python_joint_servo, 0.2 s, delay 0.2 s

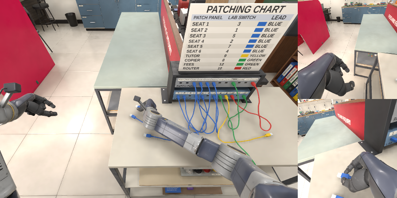R joints 9 42 -72 65 -9 -49 124, 632 50 867, 40 58 -71, 82 -57 0, 3, tips 16 33 124, 16 57 125, 7 45 63, -10 41 57, -21 40 51. L joints 71 33 -33 114 45 -94 31, 457 371 1062, 28 -45 -85, -85 -53 0, 15, tips 15 -26 124, 15 -68 126, 6 -43 74, -10 -40 66, -21 -39 60. Torso joints 632. Base. Head 0 47. Camera 114 2 1493, 68 0 -73, 0 -100 0
right.servo_j([0.151, 0.738, -1.257, 1.139, -0.158, -0.849, 2.173])
right.gripper.move(0.003)
right.move_thumb(0.016, 0.033, 0.124)
right.move_index(0.016, 0.057, 0.125)
right.move_middle(0.007, 0.045, 0.063)
right.move_ring(-0.010, 0.041, 0.057)
right.move_little(-0.021, 0.040, 0.051)
left.servo_j([1.237, 0.580, -0.577, 1.985, 0.780, -1.642, 0.538])
left.gripper.move(0.015)
left.move_thumb(0.015, -0.026, 0.124)
left.move_index(0.015, -0.068, 0.126)
left.move_middle(0.006, -0.043, 0.074)
left.move_ring(-0.010, -0.040, 0.066)
left.move_little(-0.021, -0.039, 0.060)
torso.move(0.632)
base.move(0.000, 0.000, 0.000)
head.move(-0.001, 0.820)

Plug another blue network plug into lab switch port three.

right.servo_j([0.281, 0.715, -1.238, 1.372, -0.191, -1.190, 2.210])
right.gripper.move(0.000)
right.move_thumb(0.018, 0.052, 0.117)
right.move_index(0.019, 0.038, 0.117)
right.move_ring(-0.010, 0.044, 0.056)
right.move_little(-0.021, 0.041, 0.051)
left.move_thumb(0.015, -0.025, 0.124)
left.move_middle(0.006, -0.043, 0.075)
head.move(-0.004, 0.819)
